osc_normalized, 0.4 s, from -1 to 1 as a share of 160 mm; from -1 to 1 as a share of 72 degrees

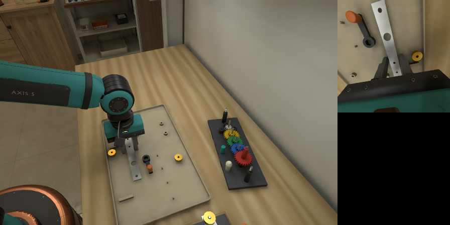R 602 92 816, 0 0 -100, -99 -13 0, 32. Camera 674 -363 1381, 10 72 -69, 98 -18 -4

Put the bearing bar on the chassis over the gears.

[0.000, 0.000, 0.000, 0.000, 0.000, 0.000, 1.00]
